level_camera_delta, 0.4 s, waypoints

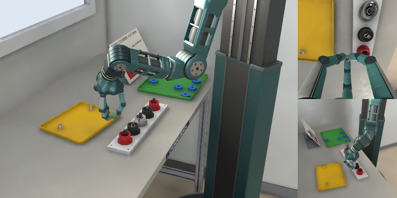R -130 660 1201, -1 100 0, 58 0 -82, 10, tips 0 -13 152, 12 7 152, -11 6 152. Base. Camera 1576, 0 45 90, 100 -1 0

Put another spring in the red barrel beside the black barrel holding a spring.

R549506464500501499490t500508496i490495495m510495494 B500500500
